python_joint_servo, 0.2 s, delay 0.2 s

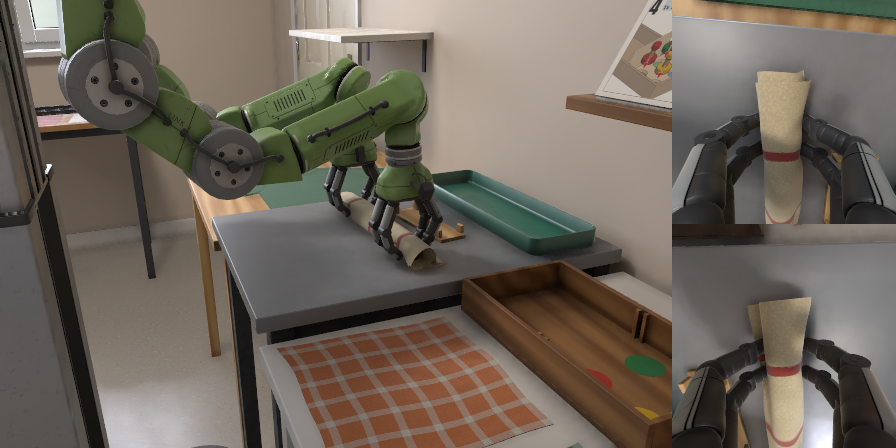R joints -11 -5 42 69 133 129 -37, 507 -116 21, 6 0 -100, -100 -4 -6, 34, tips 19 -24 147, 18 25 147, -18 26 147, -18 -25 147. L joints -12 2 24 85 127 138 -38, 498 113 24, 6 0 -100, 100 4 6, 35, tips 18 23 147, 18 -28 147, -18 -28 147, -18 24 147. Torso joints 757. Base. Camera 106 -950 414, 29 89 -36, 95 -32 -2
right.servo_j([-0.198, -0.089, 0.733, 1.211, 2.319, 2.252, -0.653])
right.gripper.move(0.034)
right.move_thumb(0.019, -0.024, 0.147)
right.move_index(0.018, 0.025, 0.147)
right.move_middle(-0.018, 0.026, 0.147)
right.move_ring(-0.018, -0.025, 0.147)
left.servo_j([-0.208, 0.037, 0.412, 1.490, 2.219, 2.400, -0.665])
left.gripper.move(0.035)
left.move_thumb(0.018, 0.023, 0.147)
left.move_index(0.018, -0.028, 0.147)
left.move_middle(-0.018, -0.028, 0.147)
left.move_ring(-0.018, 0.024, 0.147)
torso.move(0.757)
base.move(0.000, 0.000, 0.000)

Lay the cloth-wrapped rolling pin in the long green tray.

right.servo_j([-0.200, -0.121, 0.820, 1.266, 2.267, 2.315, -0.698])
right.gripper.move(0.019)
right.move_thumb(0.018, -0.004, 0.140)
right.move_index(0.018, -0.003, 0.137)
right.move_middle(-0.018, -0.002, 0.136)
right.move_ring(-0.018, 0.003, 0.136)
left.servo_j([-0.213, 0.014, 0.506, 1.532, 2.131, 2.485, -0.735])
left.gripper.move(0.020)
left.move_thumb(0.018, 0.003, 0.140)
left.move_index(0.018, 0.001, 0.136)
left.move_middle(-0.018, 0.001, 0.136)
left.move_ring(-0.018, -0.003, 0.136)
